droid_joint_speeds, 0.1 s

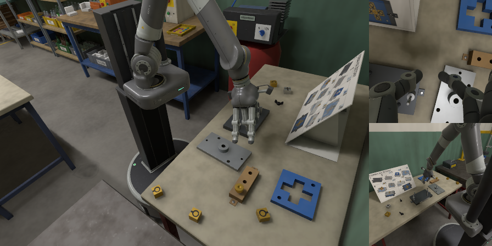R joints -44 16 -27 127 11 22 68, 541 158 117, 33 8 -94, 35 -93 5, 31, tips 0 -28 176, 30 122 160, 0 26 178, -30 122 159. Torso joints 710. Base. Camera 907 -425 725, -62 43 -66, 64 76 -10

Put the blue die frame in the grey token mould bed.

[0.54, 0.23, 0.24, -0.45, 0.20, 0.60, -1.22, 0.79, 0.000, 0.000, 0.000, 0.000, 0.000, 0.000, 0.000, 0.000, 0.000, 0.000, 0.000, 0.000, -0.003, 0.000, 0.000, 0.00]
